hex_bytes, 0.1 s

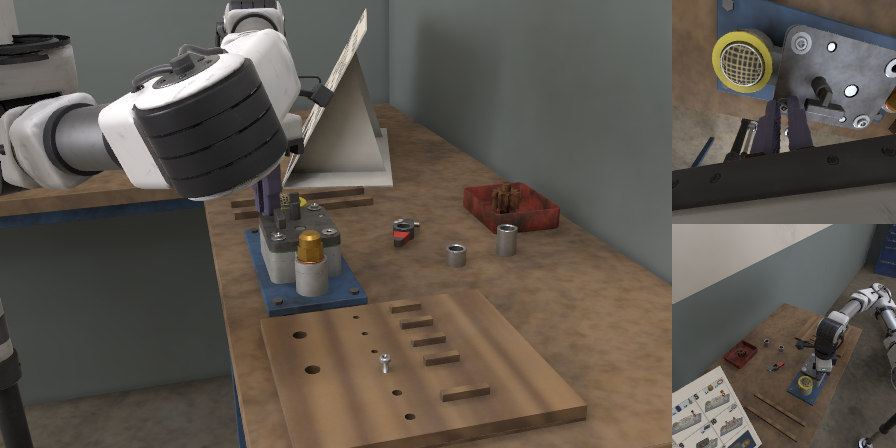R -99 305 873, 0 100 0, 63 0 -77, 10. Base. Camera 383, -1 36 93, 100 3 0

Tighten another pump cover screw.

8057FE8008007FEA7BFFF800800800
